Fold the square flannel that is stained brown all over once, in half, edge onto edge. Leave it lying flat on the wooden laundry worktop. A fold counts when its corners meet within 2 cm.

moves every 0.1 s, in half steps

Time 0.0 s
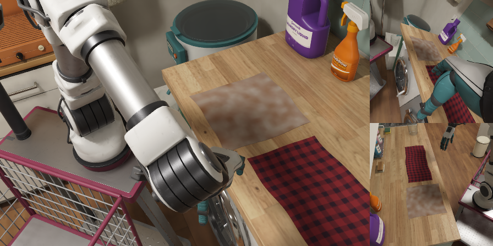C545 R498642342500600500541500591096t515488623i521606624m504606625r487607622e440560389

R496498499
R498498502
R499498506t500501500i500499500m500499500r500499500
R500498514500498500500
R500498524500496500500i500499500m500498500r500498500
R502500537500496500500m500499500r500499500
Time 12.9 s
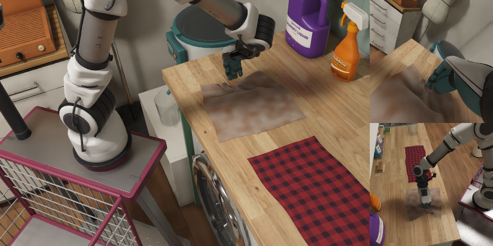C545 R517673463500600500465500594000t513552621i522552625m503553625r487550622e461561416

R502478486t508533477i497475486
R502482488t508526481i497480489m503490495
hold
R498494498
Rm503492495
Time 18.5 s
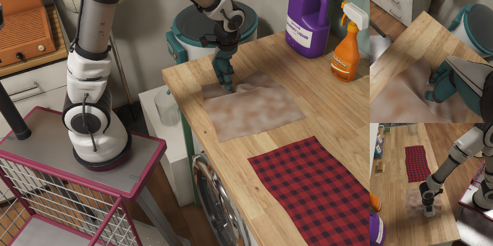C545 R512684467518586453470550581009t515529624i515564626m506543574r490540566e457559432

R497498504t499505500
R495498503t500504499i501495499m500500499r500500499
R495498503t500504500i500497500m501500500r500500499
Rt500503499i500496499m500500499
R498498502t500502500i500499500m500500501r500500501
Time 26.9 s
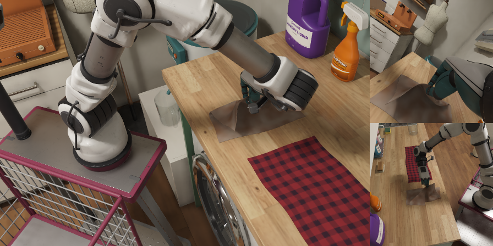C545 R524667432489594532467466588000t515538624i517553625m506545563r490544555e468569397

hold
hold
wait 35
R496500497
R497502495
R499508492
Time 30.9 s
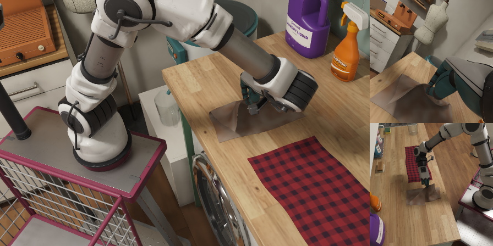C545 R524667431489594532467466588000t516539623i517553624m506545563r490544555e469569397

R500514488
R499518486
R497518485
R499520486
R499522486
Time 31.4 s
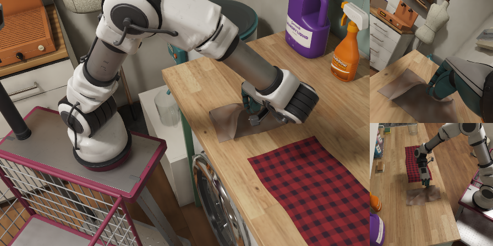C545 R525673428488594532467466588000t516539623i517553624m506545563r490544555e471571394

R498518487
R497514491
R499510494
R499508496
hold
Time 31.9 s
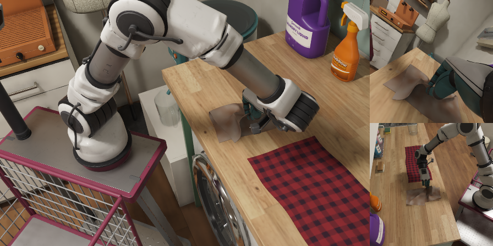C545 R525677426489594532467466588000t516539623i517553624m506545563r490544555e474573392

hold
hold
R496500499
R496504499
R496508501502500500500
R498510502504500501500
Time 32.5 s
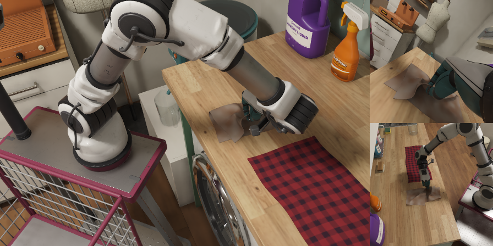C545 R524679426488594533467465588000t516539623i517553624m506545563r490544555e474574392

R498512502506500503500
R496514501
R493512503504500501500
R493510503506500501500
R496510501506500501500
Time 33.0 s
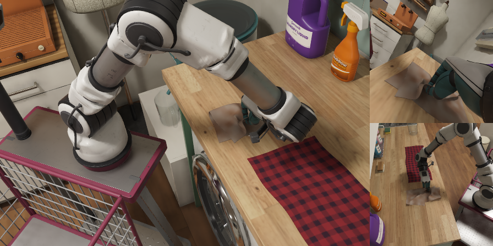C545 R524682427486592537467461586000t516539623i517552624m506545563r490544555e477577390

R496508499504500501500
R496504499502500500500
R496502499
hold
hold
R496498497
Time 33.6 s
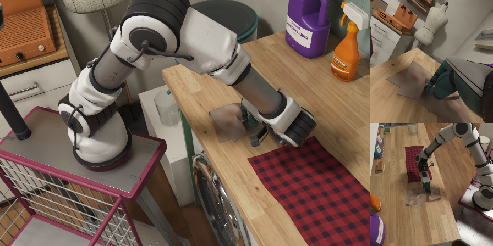C545 R524684427486591538467460585000t515539623i517552624m506545563r490544555e478579388

hold
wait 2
R498496498i501496499m500500501r500499501
R501494496t500499500i500502500m500500502r500498504
R502492490t500494501i499508501m500500506r500499507
R502492488t499492501i498509501m500499506r500498509
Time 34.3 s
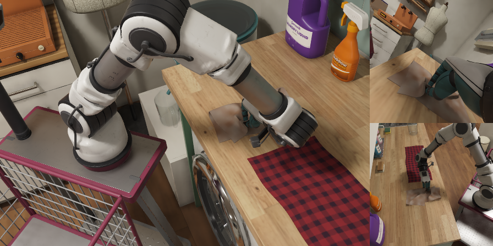C545 R524683426486591538468460586000t515536624i516557625m506545567r490542561e478579388

R503490484498500500500t499490501i498511501
R505488481496500499500t500494500i499506500m500500502
R506486477494500497500t501495500i500506500m500500502
R506484477492500497500t501496500i500504500m500500502
R506478479489500496500t500496500i500504500m500500502
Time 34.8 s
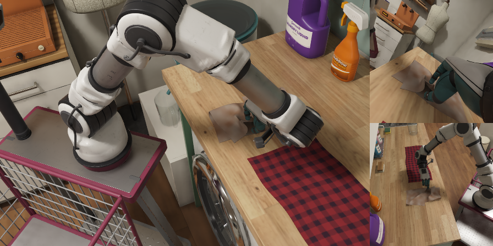C545 R526681421488593534467464587014t515527624i515567626m506544572r490541566e477578388

R507474483487500496500t500495500i500505500m500500502
R506468487485500493500
R505466493483500493500t500495500i500505500
R502464498483500493500m500499501
R501466504485500493500
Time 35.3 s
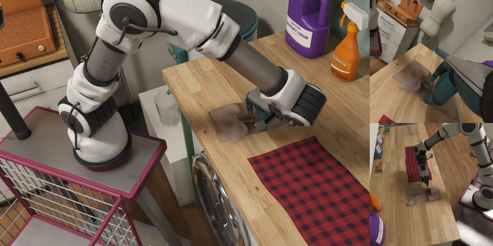C545 R528673418493598520466479591023t515520624i515574625m506544574r490541566e471571394

R501472508489500494500
R500480510491500496500
R499488506
hold
hold
hold
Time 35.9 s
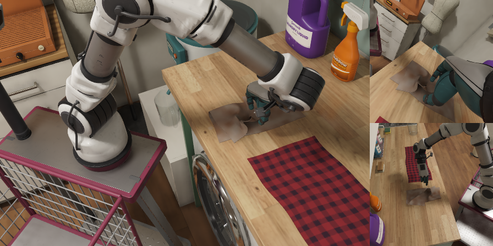C545 R529670420495599515465484592023t515520624i515574625m506543574r490541566e468568398

R493500493496500497500
R486502485492500497500
R479502482485500495500
R475502481479500492500
R471504481475500490500
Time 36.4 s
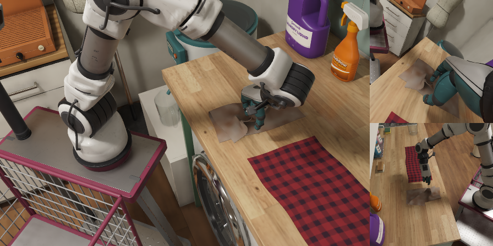C545 R525672416499600503465497594024t515520624i515574625m506543574r490541566e464565401

R467506478473500489500
R467512478475500490500
R469518480477500492500
R473524483479500492500
R478526486481500493500
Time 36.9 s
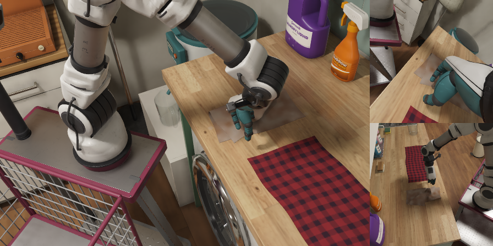C545 R518677410507598483466519592024t515520624i515574625m506543574r490541566e456560407

R483526491485500493500
R489526496489500496500
R492522497
R494518497498500500500
R494514499
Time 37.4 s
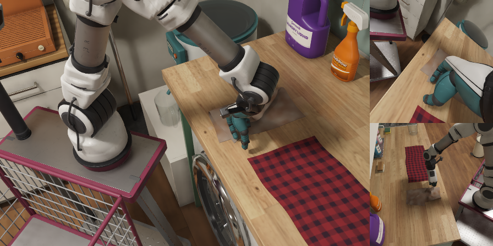C545 R517683409509597476466526590024t515520624i515574625m506543574r490541566e457560408

R496510499
R498506500
R498502500
hold
Ri499501500
hold
R498500498
hold
R496500497
R492500497i500502501
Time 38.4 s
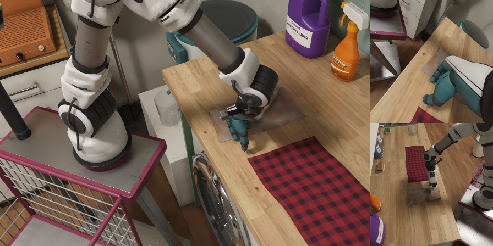C545 R516685409509597476466525591023t515520624i515573625m506543574r490541566e458561407

R489500496
R487500496
R485500495i500503500
R483500495
R481500495
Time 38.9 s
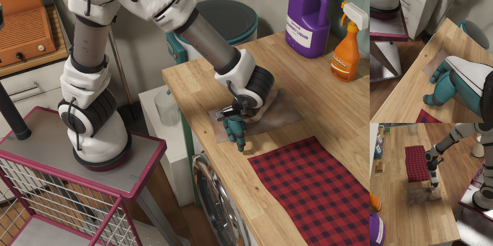C545 R514685408509597476466525591023t515520624i515572625m506543574r490541566e456560407

R483500495i500504501
R483500495
R482500497i500504501
R482500497
R484502497
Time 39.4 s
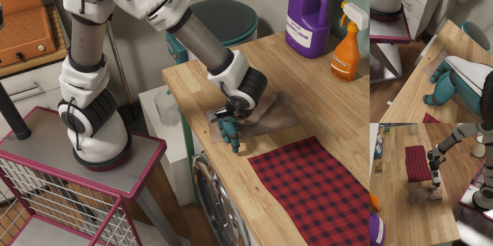C545 R510685408509597476466526591023t515520624i515573625m506543574r490541566e453559408

R486502500
R488502500
Ri500505500
Ri500505501
R496500499
Ri500506501
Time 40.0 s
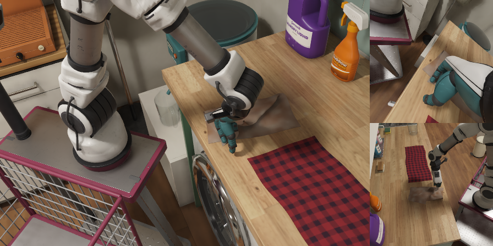C545 R508685408509597476466525591023t515520624i515573626m506543574r490541566e452559408

hold
R496498499
R496492497
R498484498502500500500
R503478496508500501500
R507472493515500505500i500497499
R512472490521500508500i500496499
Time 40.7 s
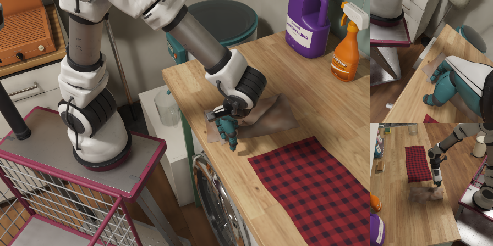C545 R509681407508598481466520592025t515520624i515577626m506543574r490541566e452559408

R518470489525500510500
R523470488530500512500i500498500
R526476490532500512500
R528482493532500512500
R528490493532498512500e547538443
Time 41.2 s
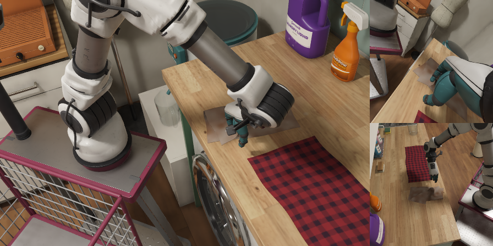C545 R515675406498600507465493593024t515520624i515574625m506543574r490541566e460564398

R524494490532500512500
R520498489528500511500
R518500493525500510500
R511502494519500507500
R507502495511500504500
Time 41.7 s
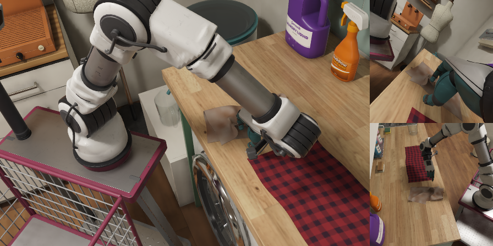C545 R520675405489595530466468589024t515520624i515574625m506543574r490541566e470573387

R500500498506500501500
hold
hold
hold
R499500506504500501500t500498500i500502500
